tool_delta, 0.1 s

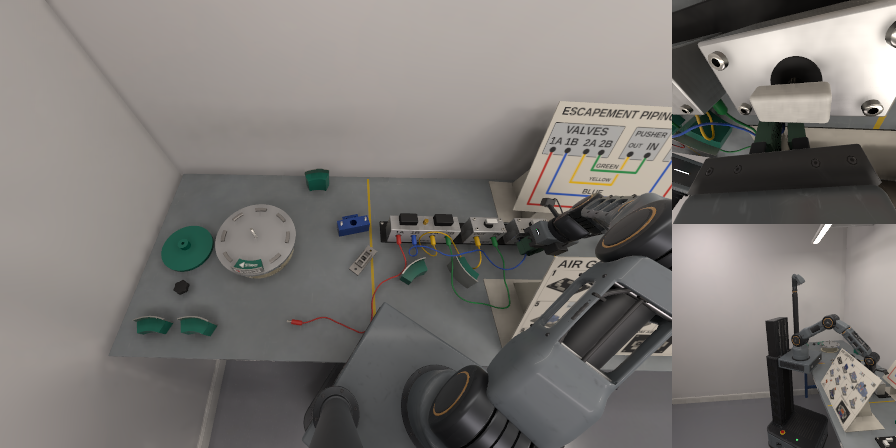R 545 678 312, -21 98 0, 98 21 -3, 11. Base. Head 35 60. Camera 734, 0 87 50, 100 0 0

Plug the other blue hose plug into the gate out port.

R511500500500501500489 B500500500
